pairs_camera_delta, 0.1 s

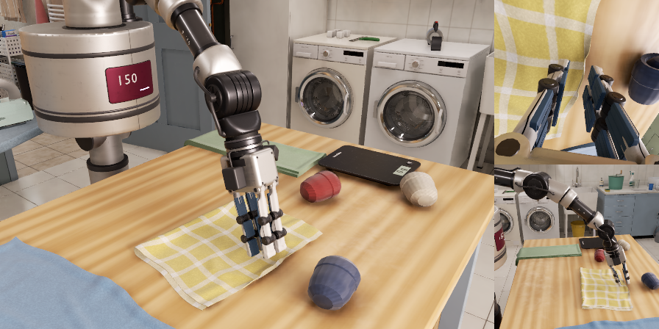R 31 133 768, 21 97 12, 68 -6 -73, 26. Camera 1334, -1 -92 -40

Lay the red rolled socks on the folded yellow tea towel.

position x=+10 y=-37 z=+7 rotation rx=+1.3 ry=+0.4 rz=+0.4 grip=+36
